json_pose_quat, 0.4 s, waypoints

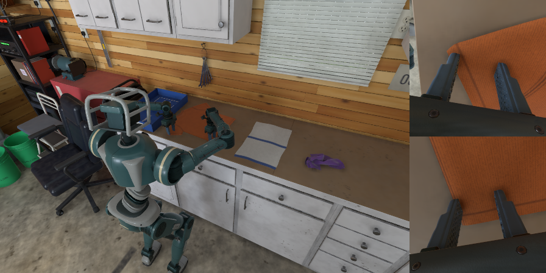R 552 -175 15, 0 1 -100, 99 -11 0, 40. L 499 130 16, 1 -2 -100, 100 -9 1, 44. Base. Camera -501 -713 984, 68 38 -63, 46 -89 -5
{"right": {"position": [0.552, -0.175, 0.015], "rotation": [0.002, -0.745, -0.667, -0.003], "gripper": 0.040}, "left": {"position": [0.499, 0.130, 0.016], "rotation": [0.008, 0.740, 0.673, -0.003], "gripper": 0.044}, "base": [0.000, 0.000, 0.000]}

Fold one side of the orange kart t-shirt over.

{"right": {"position": [0.552, -0.175, 0.010], "rotation": [0.002, -0.745, -0.667, -0.002]}, "left": {"position": [0.499, 0.131, 0.010], "rotation": [0.008, 0.738, 0.674, -0.005]}}
